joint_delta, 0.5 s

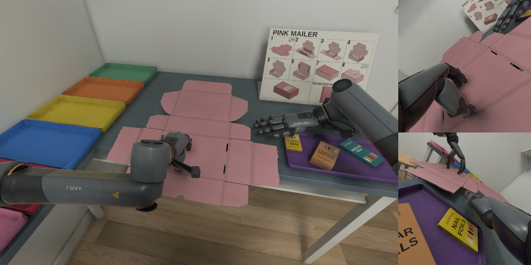R joints 59 46 -40 55 115 -81 -76, 665 -206 770, 1 26 -97, 4 97 26, 27, tips 58 103 74, 33 140 100, 6 153 101, -22 144 97. L joints 47 72 -70 140 13 -73 89, 511 121 798, 25 -1 -97, -97 4 -25, 58, tips 17 -10 123, 27 -84 125, 6 -85 125, -16 -84 121. Torso joints 481. Base. Head 9 41. Camera 133 13 1244, 74 11 -66, 15 -99 0

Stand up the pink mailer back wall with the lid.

R493475493504485527505501i500502496m500500500r500500500 L499499499499497500501501t500500500i500500500m500500500r500500500 B500500500 E500500
